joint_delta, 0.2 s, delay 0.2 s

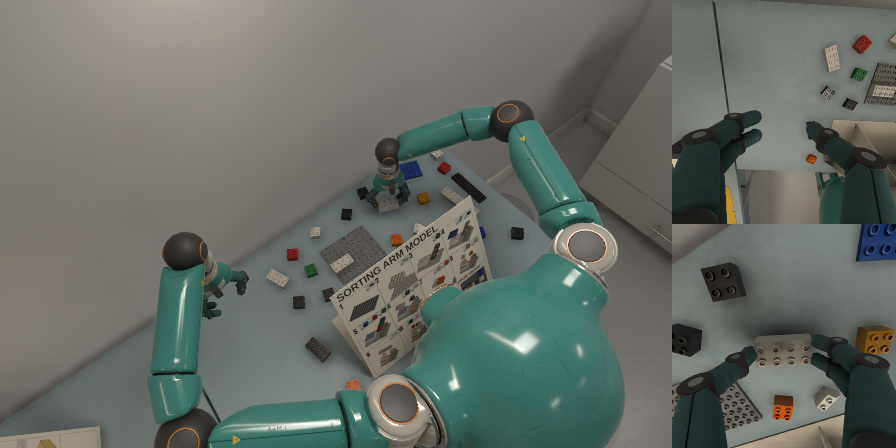R joints 107 51 -104 84 -77 64 -16, 544 -171 841, 0 0 -100, -39 -92 0, 57, tips 0 -38 145, 12 36 146, -12 36 146. L joints 101 89 -68 99 -74 99 -55, 464 365 1064, 0 0 -100, -1 -100 0, 49, tips 0 34 145, 12 -32 146, -12 -32 146. Torso joints 450. Base. Camera 4 304 1932, 46 -24 -86, -59 -80 -9

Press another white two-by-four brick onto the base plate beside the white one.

R541476517514515532507485t500529492i500476495m500476495 L501501500500500500500501t500500500i500500500m500500500 B500500500
